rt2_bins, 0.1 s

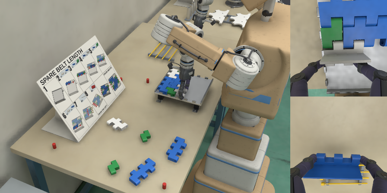R 405 -361 974, 13 0 -99, 0 100 0, 92, tips 0 -55 146, 0 54 147. L 288 77 925, 0 0 -100, 7 -100 0, 59, tips 0 39 146, 0 -37 146. Base. Camera -116 1219 1830, 37 -70 -61, -88 -47 0

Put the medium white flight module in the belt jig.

0 128 128 128 128 128 128 100 128 128 128 128 128 128 128 128 128 128 128 128 129 128 128 128 128 128 128 128 128 128
